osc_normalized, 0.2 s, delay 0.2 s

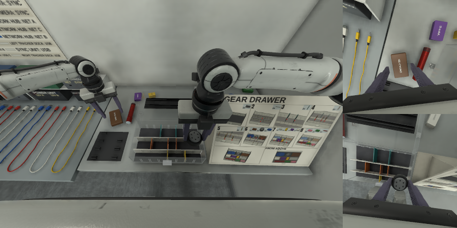R 336 -84 146, 0 -1 -100, 0 -100 1, 56. L 523 310 50, 0 0 -100, 42 -91 0, 76. Base. Head 0 52. Camera 145 0 522, 62 0 -79, 0 -100 0

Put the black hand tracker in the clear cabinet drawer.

[0.145, 0.185, -0.071, 0.000, 0.000, 0.000, 0.23, 0.000, 0.000, 0.000, 0.000, 0.000, 0.000, -0.19, 0.000, 0.000, 0.000, 0.000, 0.000]
